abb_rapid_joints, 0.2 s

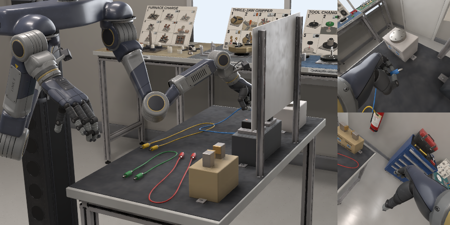R joints 70 54 -23 107 54 -115 -8, 397 -440 1098, 0 0 -100, 100 0 0, 96, tips 15 -12 123, 21 106 124, 4 106 125, -13 107 122, -28 104 102. L joints -14 41 60 96 -32 -79 20, 502 442 924, 24 -18 -95, -35 -93 9, 1, tips 18 -35 106, 18 -57 107, 6 -44 64, -10 -41 57, -21 -40 52. Torso joints 605. Base. Camera 1256 -1455 1519, -49 83 -28, 87 50 -3
T_ROB_R: MoveAbsJ [69.7,54.2,-23.5,106.7,53.7,-115.4,-8.3], vmax, fine, tool0;
T_ROB_R: g_MoveTo 96.0;
T_ROB_R: Set_thumb [14.9,-11.9,123.1];
T_ROB_R: Set_index [21.1,105.6,124.2];
T_ROB_R: Set_middle [3.9,106.2,125.3];
T_ROB_R: Set_ring [-12.6,106.7,121.6];
T_ROB_R: Set_little [-28.2,104.3,102.2];
T_ROB_L: MoveAbsJ [-13.6,40.9,59.8,95.9,-31.9,-79.1,19.7], vmax, fine, tool0;
T_ROB_L: g_MoveTo 1.1;
T_ROB_L: Set_thumb [17.6,-34.5,105.5];
T_ROB_L: Set_index [18.5,-57.3,107.3];
T_ROB_L: Set_middle [6.4,-43.9,63.8];
T_ROB_L: Set_ring [-10.1,-41.1,57.0];
T_ROB_L: Set_little [-21.4,-40.4,51.8];
Set_torso [605.1];
Set_base [0.0,0.0,0.0];

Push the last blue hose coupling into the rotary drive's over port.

T_ROB_R: MoveAbsJ [69.8,54.1,-23.5,106.7,53.7,-115.4,-8.3], vmax, fine, tool0;
T_ROB_L: MoveAbsJ [-9.5,44.8,60.4,92.7,-36.2,-80.1,24.8], vmax, fine, tool0;
T_ROB_L: g_MoveTo 0.0;
T_ROB_L: Set_thumb [18.3,-41.5,102.6];
T_ROB_L: Set_index [19.6,-50.3,104.4];
T_ROB_L: Set_middle [6.4,-44.7,63.0];
T_ROB_L: Set_ring [-9.9,-41.7,55.8];
T_ROB_L: Set_little [-21.4,-41.2,51.3];
Set_base [0.2,0.0,0.0];
